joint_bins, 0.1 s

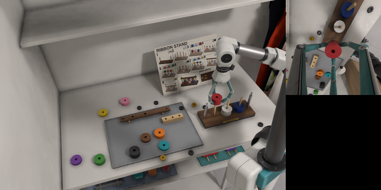R joints 99 62 -75 112 -83 106 75, 456 -246 164, 0 0 -100, -91 41 0, 49, tips 0 -31 198, 25 15 199, -27 16 199. Torso joints 254. Base. Camera -144 538 1133, 62 -36 -70, -55 -83 -7

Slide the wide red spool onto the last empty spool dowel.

127 128 128 129 127 127 128 50 128 128 128 128 128 128 128 128 128 128 128 128 128
